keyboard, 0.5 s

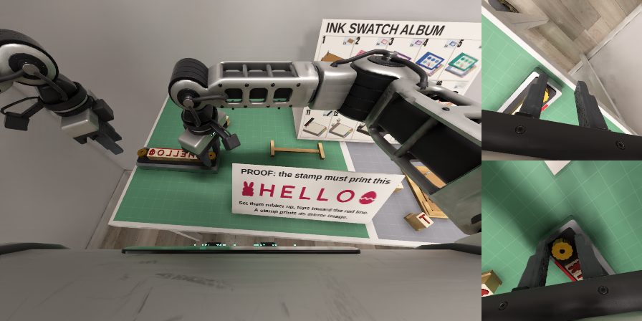R -78 368 236, 1 100 0, -49 0 -87, 34. L -327 337 256, 0 100 0, -44 0 90, 36. Base. Head 0 59. Camera 417, 0 86 52, 100 0 0

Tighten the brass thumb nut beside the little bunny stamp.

R> f1 w2 q37
